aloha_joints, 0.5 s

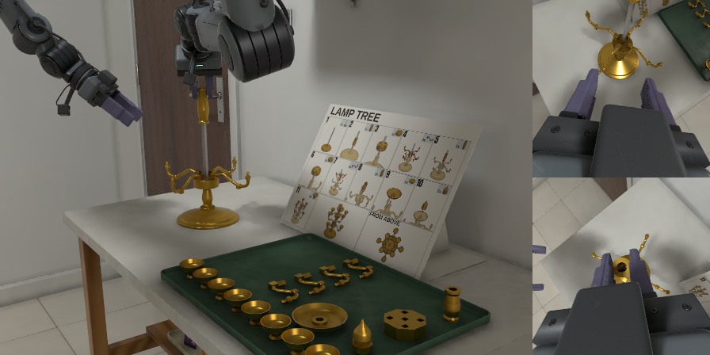R joints 17 3 -61 96 -6 -60 26, 417 182 305, 47 48 -74, 72 -69 1, 24. L joints 8 83 -72 111 7 11 44, 317 316 248, 47 -61 -64, -79 -61 0, 60. Torso joints 702. Base. Camera -497 -855 450, 71 66 -25, 67 -74 -2
[0.142, 1.452, -1.259, 1.933, 0.124, 0.187, 0.764, 0.64, 0.297, 0.056, -1.064, 1.668, -0.103, -1.051, 0.451, 0.25, 0.702, 0.000, 0.000, 0.000]

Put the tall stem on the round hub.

[0.142, 1.452, -1.258, 1.933, 0.124, 0.187, 0.764, 0.64, 0.298, 0.060, -1.079, 1.638, -0.085, -1.019, 0.447, 0.00, 0.702, 0.000, 0.000, 0.000]
